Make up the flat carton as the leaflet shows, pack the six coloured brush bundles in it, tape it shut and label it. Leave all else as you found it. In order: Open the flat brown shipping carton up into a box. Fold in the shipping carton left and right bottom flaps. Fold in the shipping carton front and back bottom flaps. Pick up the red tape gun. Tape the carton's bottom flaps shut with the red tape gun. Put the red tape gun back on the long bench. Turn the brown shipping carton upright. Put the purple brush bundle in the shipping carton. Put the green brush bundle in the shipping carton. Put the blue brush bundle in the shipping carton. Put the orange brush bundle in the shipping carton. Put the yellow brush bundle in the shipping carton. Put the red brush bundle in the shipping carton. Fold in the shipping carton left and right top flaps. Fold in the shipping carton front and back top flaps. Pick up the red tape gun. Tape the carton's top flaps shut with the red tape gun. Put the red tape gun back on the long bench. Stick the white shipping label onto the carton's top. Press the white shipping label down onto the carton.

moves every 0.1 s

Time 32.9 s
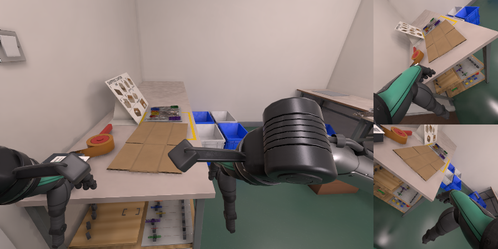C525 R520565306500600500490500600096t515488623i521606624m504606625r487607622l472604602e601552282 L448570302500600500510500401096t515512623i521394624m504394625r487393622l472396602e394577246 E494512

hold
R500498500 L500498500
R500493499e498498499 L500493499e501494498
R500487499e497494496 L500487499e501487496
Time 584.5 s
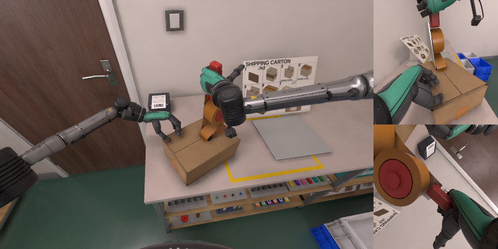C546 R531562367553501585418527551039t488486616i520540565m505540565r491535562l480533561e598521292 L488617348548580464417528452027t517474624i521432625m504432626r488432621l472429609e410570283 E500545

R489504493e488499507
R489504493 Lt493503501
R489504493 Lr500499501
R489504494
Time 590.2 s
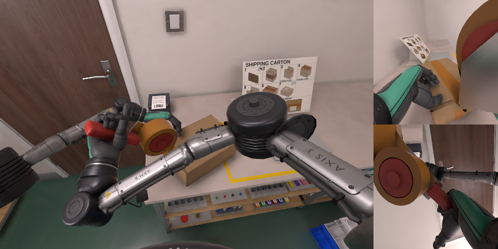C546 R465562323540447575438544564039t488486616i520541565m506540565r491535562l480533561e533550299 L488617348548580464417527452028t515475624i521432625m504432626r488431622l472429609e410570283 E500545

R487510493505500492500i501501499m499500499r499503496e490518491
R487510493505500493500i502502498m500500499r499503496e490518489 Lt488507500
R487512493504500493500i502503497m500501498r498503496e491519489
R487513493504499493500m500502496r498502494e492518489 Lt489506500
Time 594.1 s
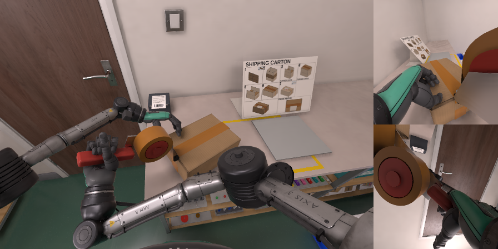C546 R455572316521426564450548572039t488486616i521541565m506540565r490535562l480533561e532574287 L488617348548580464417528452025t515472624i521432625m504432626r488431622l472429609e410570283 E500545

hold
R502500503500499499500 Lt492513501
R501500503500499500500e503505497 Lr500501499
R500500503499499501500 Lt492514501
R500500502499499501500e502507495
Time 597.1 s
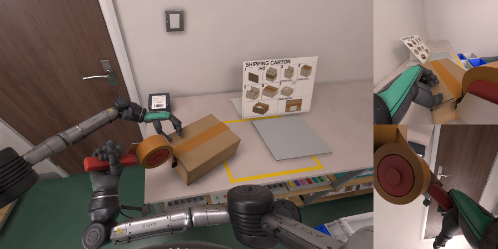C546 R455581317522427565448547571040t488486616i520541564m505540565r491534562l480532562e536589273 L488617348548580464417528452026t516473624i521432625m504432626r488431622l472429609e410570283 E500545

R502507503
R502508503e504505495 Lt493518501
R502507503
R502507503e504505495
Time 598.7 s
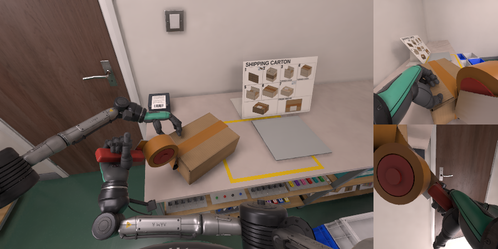C546 R463580322531437571442546567040t488486616i520541564m505540565r491534562l480532562e542595267 L488617348548580464417528452027t515474624i521432625m504432626r488431622l472429609e410570283 E500545

R511493509500500500500
R511493509500500500500
R512493510500500499500
R512494510500500499500
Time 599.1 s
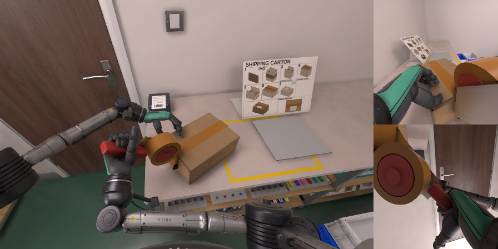C546 R467578325535443574438545564040t488486616i520541564m505540565r491534562l480532562e545595268 L488617348548580464417529452027t515474624i521432625m504432626r488431622l472429609e410570283 E500545

R512494510500500499500
R509496508501500498500
hold
Lt494518501
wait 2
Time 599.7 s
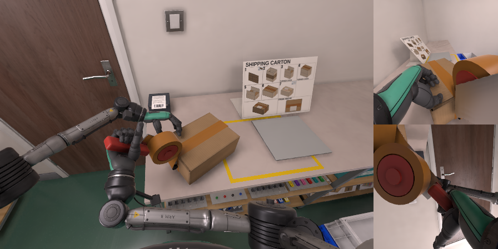C546 R469577326537446576436545563040t488486616i520541564m505540565r491534562l480532562e547595268 L488617348548580464417529452027t515474624i521432625m504432626r488431622l472429609e410570283 E500545

R502501503502501496500e502497507
R501503502501501498500
R499502501501500499500e499495508
R497501499500500500500e497495508
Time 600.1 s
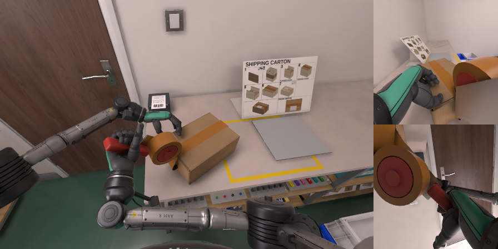C546 R468578326539448576436544563040t488486616i520541565m505540565r491534562l480533561e546594269 L488617348548580464417528452027t516474624i521432625m504432626r488431622l472429609e410570282 E500545

R494498497499500500500
R492498494499500501500
R490496492499499502500
R491495491498500502500
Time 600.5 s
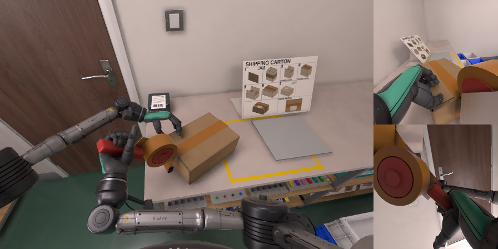C546 R465577323540450577434543562040t488486616i520541565m505540565r491534562l480533561e543593269 L488617348548580464417528452028t516475624i521432625m504432626r488431622l472429609e410570282 E500545

R494496494498500501500
hold
Lt493517501
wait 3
R499499500 Lt493516502
hold
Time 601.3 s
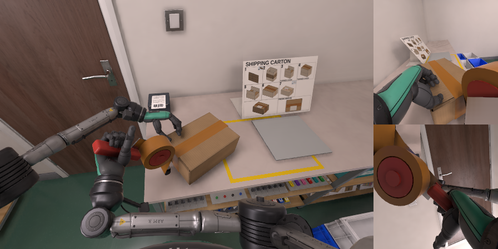C546 R464577322541451577434543562040t488486616i520541565m505540565r491534562l480533561e541594268 L488617348548580464417528452027t516474624i521432625m504432626r488431622l472429609e410570282 E500545

Lt493516501
hold
hold
R502489501499499501500 L499504497
R504479502498497502500 L498500497
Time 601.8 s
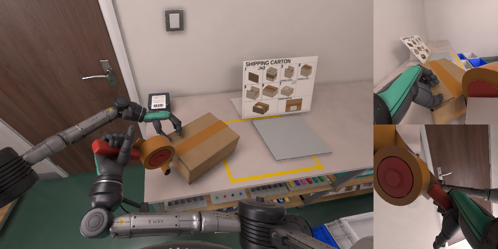C546 R464576322541452578433543561040t488486616i520541565m505540565r491534562l480533561e541594268 L488616348548580464417528452027t515474624i521432625m504432626r488431622l472429609e410570282 E500545

R507473505498496503500e510493515 L498497498
R510474506498496502500e513488522 L498495499
R512475508498496502500e514486523 L499493499t496508500
R513477509497497503500e514488518 L500490500t501496500
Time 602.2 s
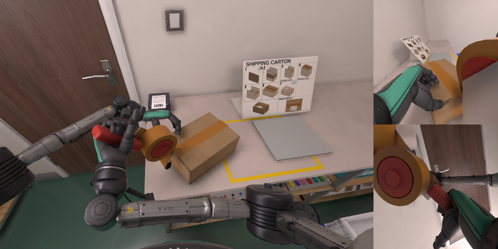C546 R468565324538456582428542556040t488486616i520541565m505540565r491534562l480533561e547590275 L488614347548580464417528452042t509489625i521432625m504432626r488431622l472429609e408569282 E500545

R515476510496498504500e512489515 L499489501t505488500
R518475511495500506500 L496489502t505487499
R522474514495500507500 L493490504t504491499
R525474517494500508500 L491489506
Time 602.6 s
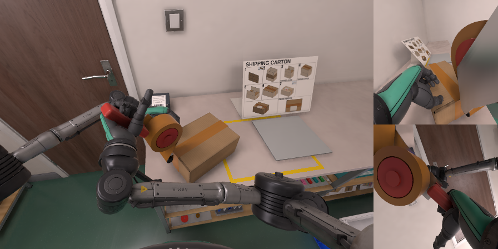C546 R475556329540465585424539552040t488486616i520541565m505540565r491534562l480533561e551587280 L486610348548580464417528452030t514477625i521432625m504432626r488431622l472429609e407567282 E500545

R528477520494500507500e516495507 L490490508
R529482521494501507500 L490490508
R529488524493501508500 L490491506502502502500
R528494527492501508500 L491491505505503504500
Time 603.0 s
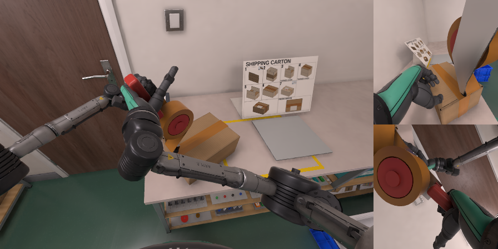C546 R487549338543478587420535549040t488486616i520541565m505540565r491534562l480533561e558586282 L482606352547581464416528453028t515475624i521432625m504432626r488431622l472429609e407565283 E500545

R529498534489502508500 L492492503509505506500
R529499540487503509500 L494493502511507508500
R529501542487503510500e514488510 L494494503512508509500
R529503540487503510500e518484513 L495494503512508509500
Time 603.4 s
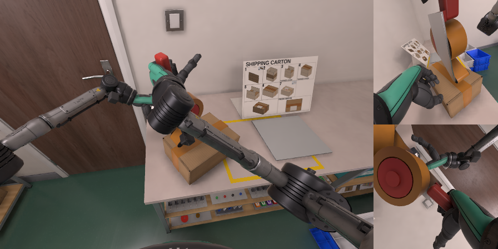C546 R499550354548498588417532546040t488486616i520542565m505540565r491534562l480533561e564583283 L479604353535590473410525464028t515475624i521432625m504432626r488431622l472429609e406561285 E500545

R531506537486504510500 L495494502512509509500
R531509534485505510500 L495494501512509509500
R531513532485505510500i501501498m501500499r499504497 L494493502512509509500
R531515532486506510500i502501497m502501498r499504498 L493493502512509509500
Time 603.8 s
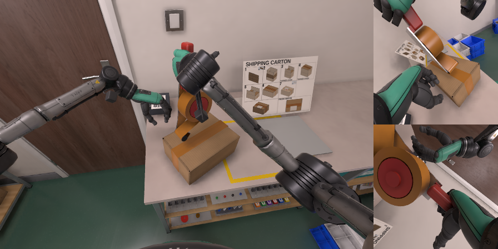C546 R512555369552523582416529545040t488486616i520541565m505540565r491534562l480533561e567580286 L476602355520597486404517480028t515475624i521432625m504432626r488431622l472429609e405557286 E500545

R533518531486507511500i502502496m502501497 L494494502512509509500
R534519530486508511500i502502495m502502496 L495494501513510509500
R534521525486508511500i501502494m501502494r500503495 L495494501512510509500
R533521520486509511500i500501494m500502494r500502494 L495495501512510509500
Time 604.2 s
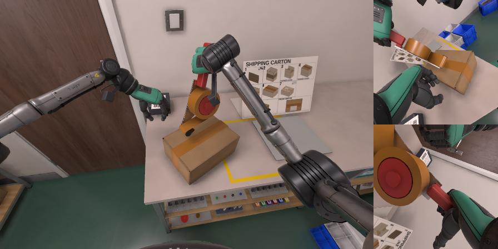C546 R526565381556546570417526549040t488486616i522541565m507540565r490535563l480533561e568578287 L473599356506600502400506496028t515475624i521432625m504432626r488431622l472429609e403554286 E500545

R533522517486510511500 L495495501512510509500
R533523516486510511500 L495495501512510508500
R532522512486511511500 L495495501511510508500
R529519508487511510500i499502498m499501499r499503495 L496496500510509508500
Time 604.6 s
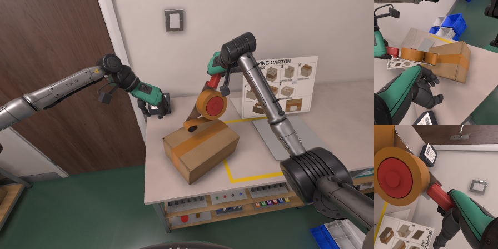C546 R540576387556566550421524557039t488486616i521541565m506540565r491535562l480533561e569577289 L470598358496598519401494510028t515475624i521432625m504432626r488431622l472429609e402551286 E500545

R518510504492507506500i499503498m498501499 L498497500506506505500
R507503501i499504497m498502498r499502494
R500498499499500501500t499501500i499503496m498502496r499502493
Rt498502500i500502495m499502495r499501492 L499499499500500500500
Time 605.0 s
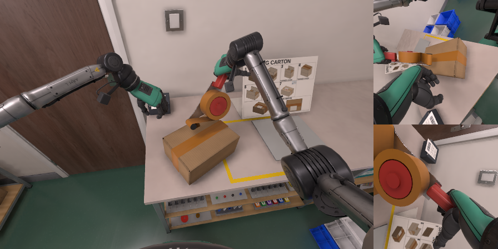C546 R545579388556571543424524560040t488486616i520542566m504541566r490535562l480533561e569576289 L470597358492597524402489515028t515475624i521432625m504432626r488431622l472429609e401550286 E500545

R501500499498501502500i501501493m501502493r500501492 L499499499501501501500
R512507500494505506500 L498498500504504504500
R524514500489509509500 L497497500508508507500
R529517500487512510500i501501498m501500499r500504497 L496496500510510508500
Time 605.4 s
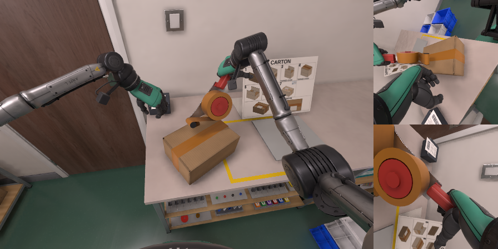C546 R550582388554577534426523563038t486488616i520541565m505540565r490534562l480533561e570575290 L469596358489595530404482520028t515475624i521432625m504432626r488431622l472429609e401549286 E500545

R528516498487513510500i501502497m501501499 L496497500510510508500
R526513495488513510500i501503496m501501498 L495497501510510508500
R524511492488513510500i501502495m501502496 L495497501510510508500
R522511489488514509500i500502494m501502495r500502494 L495498500510510508500
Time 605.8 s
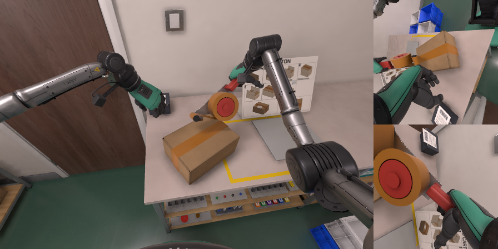C546 R559589386548587513434525571038t486488616i521542566m506540566r491536563l480533561e571573291 L467595359484588544409470529028t515475624i521432625m504432626r488431622l472429609e400548285 E500545

R520512487488514509500t499501500i500501493m500502494r500502493 L496498499510510508500
R519513484488514509500 L496497500509510508500
R517513482488514509500 L496497500509510508500
R514512480489515508500i500501499m499500499r499503496 L496498500509510508500
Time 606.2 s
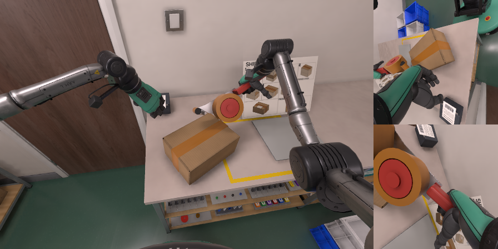C546 R568596379536592487448531580037t486488616i521541565m506540565r491535562l480533561e573573290 L465594360482578560420453537028t515475624i521432625m504432626r488431622l472429609e398547284 E500545

R511511479489515508500i500502498m499500498 L496498500509511508500
R509511478489515508500i500503497m499501498r499502495 L495497500509511508500
R508511476489515508500i500502495m500501496r499502493 L495498500508510508500
R507511475489515508500i500501493m500502494r500501492 L496499500508510508500
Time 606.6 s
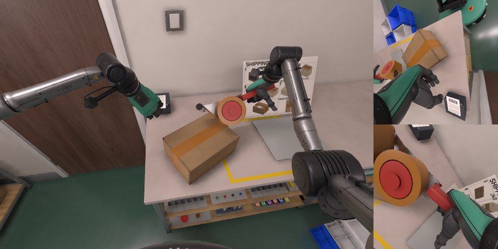C546 R572601369522592467463539584038t485488616i520542566m505540566r490535562l480533561e574576288 L463593361484568572432440542028t515475624i521432625m504432626r488431622l472429609e396546283 E500545

R506510475489515508500t499501500i500501492m501502493r500501491 L497499500508510508500
R504509475489515508500 L497498499509510508500
R501509474489515508500 L496499499508510509500
R497508474489515507500i501501498m500501499r500504497 L496499500508510509500
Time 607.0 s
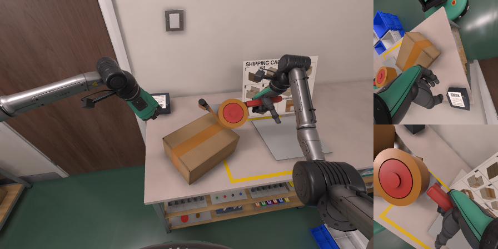C546 R573606358504587451477549584037t485489616i520541565m506540565r490534561l480533561e575580284 L462592361487557581446427543028t515475624i521432625m504432626r488431622l472429609e394545281 E500545

R495507474489516507500i501503498 L496498501508510508500
R494506475489516507500i501503497m500502498r500504497e510510486 L496498500508510508500
R493506475489515507500e527506482 L496499499508510508500
R491506475489515507500i500501494m500502495r500502494e532503481 L497499499508510508500
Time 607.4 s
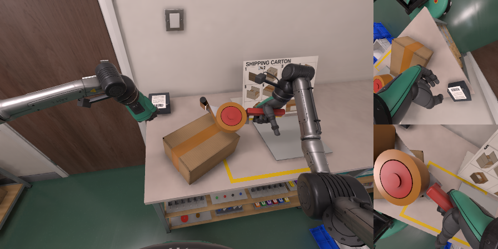C546 R570608347485578439492560579037t485489616i521542566m505540566r491536563l480533561e579584278 L460591362494546589462417540028t515475624i521432625m504432626r488431622l472429609e393545279 E500545

R489504477490516507500t499501500i500501493m500502494r499502493e527501481 L498498500508510508500
R487503478490516507500e521502483 L497499500507510508500
R485503479490516507500e516503483 L497500500507511508500
R483503480490516507500i500501497m500500498r500503495e512504485 L496501500508510509500
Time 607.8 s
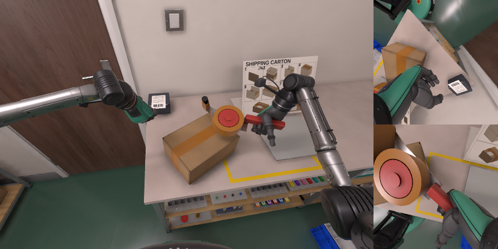C546 R564611337465567434505571570036t484490616i521542565m505540565r490535562l480533561e588585271 L459591362503536593478409536028t515475624i521432625m504432626r488431622l472429609e390544277 E500545

R482501482490516507500e508504486 L497500500508510509500
R481500484490515508500i500502495m500500497r500502494e505505488 L498500499508510508500
R480499487490515507500m500501496r500502493e503505489 L498500499507510508500
R478497489490515507500i500501493m500502495r500501492e505504491 L498500500507510509500
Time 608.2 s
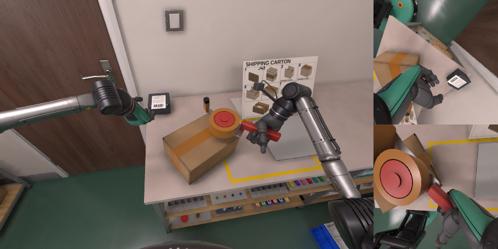C546 R555611330445553435513582556036t484490616i520542566m505540565r491535562l480533561e590587267 L459591363513526596494404527028t515475624i521432625m504432626r488431622l472429609e389544275 E500545

R478497490490514506500i500501493m500502494r500501491e507502491 L498500501507510508500
R486498494494509504500 L499500500505506505500
hold
Ri500501498m500501499r499504497
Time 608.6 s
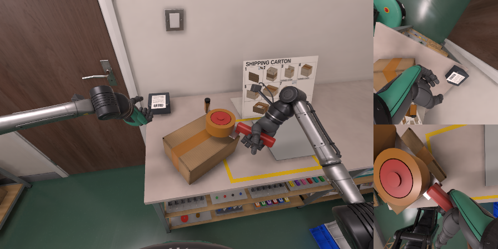C546 R549610328434544438516588545035t484490616i520541565m505540565r491534561l480533561e592587265 L459590363519520596504402520028t515475624i521432625m504432626r488431622l472429609e388544273 E500545

R501499500502500502500i501502498r499504498
Ri501503497m500502498
R500498500503500501500r499503496 L500500499
Ri500501494m500502495r499502494
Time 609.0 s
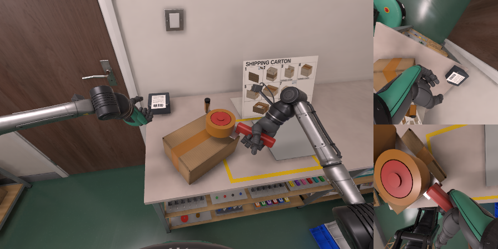C546 R549610328434543439515588546036t484490616i521542566m505540566r490536563l480533561e592587264 L459590363519521596504402520028t515475624i521432625m504432626r488431622l472429609e388544273 E500545

Ri500501493m500502494r500501492
hold
hold
R500499499i500501498m500500499r500503496
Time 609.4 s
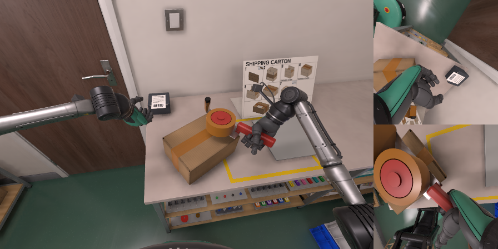C546 R549610328434544439515587546036t484490616i521542565m505540565r490535562l480533561e592588264 L459590363519521596504402520028t515475624i521432625m504432626r488431622l472429609e388544273 E500545

Ri500501497m500500498
Ri500502496
Ri499502494m500501496r499502494
Ri499501493m500502495r499502493
Ri500501492m500502494r499501492
R499502500502500501500e504498498
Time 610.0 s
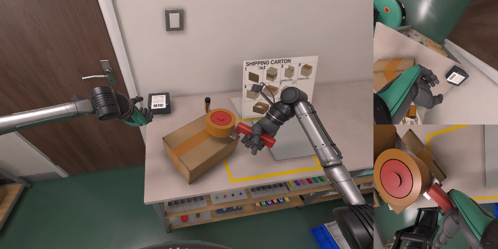C546 R549610328434544439515587546035t484490616i520541565m505540565r490535562l480533561e592588264 L459590363519521596504402520028t515475624i521432625m504432626r488431622l472429609e388544273 E500545

R498508499502501502500e508496495
R498512498i501501498m500501499r500503496e509497494
R497513498502501503500i501502498e507499494
R497512498502501503500i501503497m500502498r501503496
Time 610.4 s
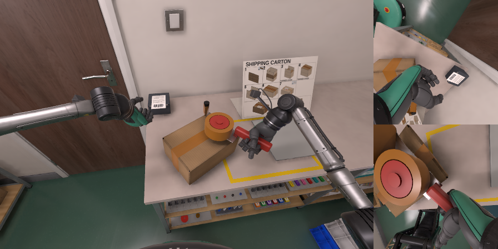C546 R547615327432542440513587547036t484490616i521542566m505540566r490535563l480533561e595587262 L459591363519521596504402520028t515475624i521432625m504432626r488431622l472429609e388544273 E500545

R497511499502502503500m500502496e505499495
R498510499i500502495m500502495r500502494
R499507499502502502500i499501493m501502494r500502493
R499506499
